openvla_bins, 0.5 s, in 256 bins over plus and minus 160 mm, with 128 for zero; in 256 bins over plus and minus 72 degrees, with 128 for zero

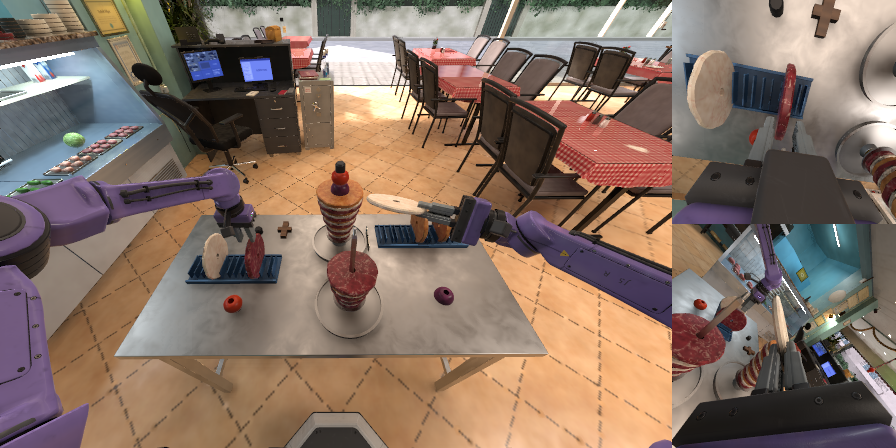R 197 -33 511, -91 -26 31, 15 -93 -34, 9. L -281 40 703, 0 65 76, 100 -1 0, 29. Base. Head 0 45. Camera 718, 0 -71 -70

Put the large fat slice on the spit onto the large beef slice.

120 135 107 157 120 110 17 128 128 128 128 128 128 77 128 128 128 128 128
